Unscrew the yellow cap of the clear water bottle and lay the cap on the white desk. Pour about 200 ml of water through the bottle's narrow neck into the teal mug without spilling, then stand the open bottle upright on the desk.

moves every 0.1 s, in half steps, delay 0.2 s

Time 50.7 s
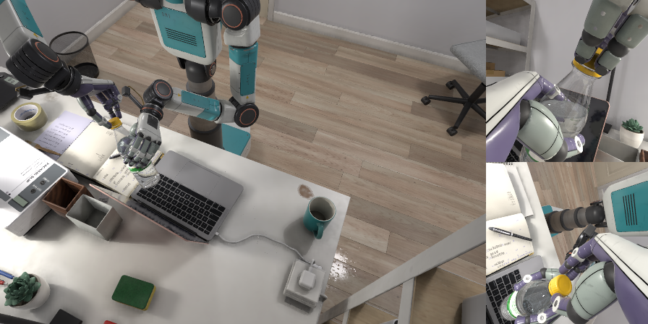C556 R418655386539586468512530595028t515526622i523568623m506569623r491531578l482533570e362594445 L427680371445547431450547573041t515479622i521421623m504424623r487418620l473419607e504711447

Rt502518495i499494499m499492497r500499497l501499499
Rt504533486i498485496m499482493r500499496l501499496
Rt505541478i497477493m499477489l502499496
Rt505539479m499477489r500499496l502499496
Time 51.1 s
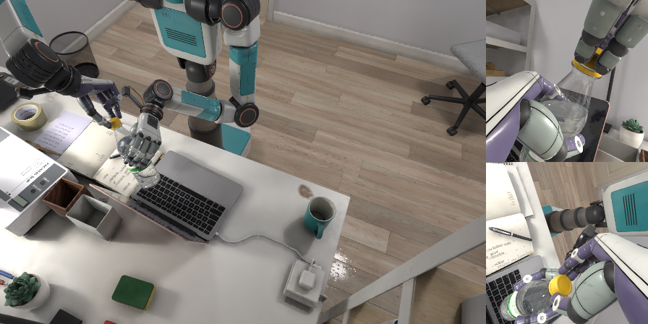C556 R418655386539586468512530595025t516528621i523567623m506568623r491531578l482532569e362594445 L427680371445547431450547573041t515479622i521421623m504424623r487418620l473420607e504711447

Rt505539479i497477493m499475489r500499496l502500496
Rr500499496l501499496
Rm500476489r500499496l501499496
R501498502499498503500t504535482i498482494m499479490r500499496l500499496
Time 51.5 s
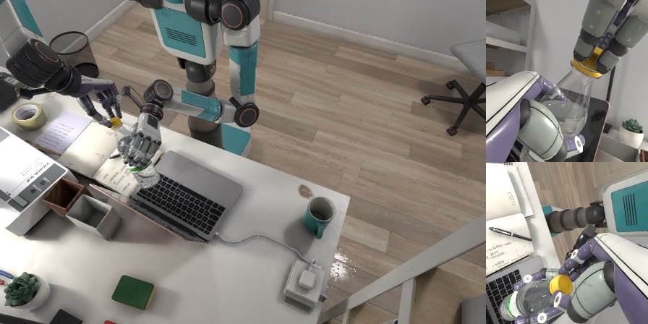C556 R418655386539586468512530595022t516529621i523565623m505567623r491530573l484531564e362594445 L427680371445547431450547573041t515479622i521421623m504424623r487418620l473420607e504711447

R500498500492480507500t503531485i498484495m501482492r500499496
R500498500484462514500t502527488i498485495m507486494r500499496l500500498
R500498500479456518500t499525490i498485496m504487495r500499496l500501498
R501498502479454518500t496525490i498485496m502488495r500500496
